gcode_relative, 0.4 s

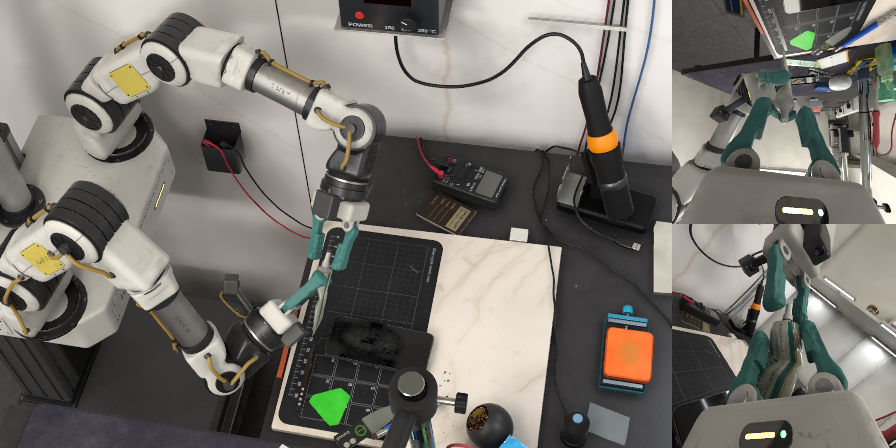R 510 -135 181, 65 66 36, 6 -52 85, 34. L 521 -106 211, -16 -69 -71, 90 -40 19, 29. Camera 812 -911 1493, -19 55 -82, 98 21 -8

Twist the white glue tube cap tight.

T1 G91 G1 X7.1 Y-14.8 Z-12.4 A3.8 B2.5 C-3.4 S0.0
T2 G91 G1 X1.9 Y6.6 Z6.3
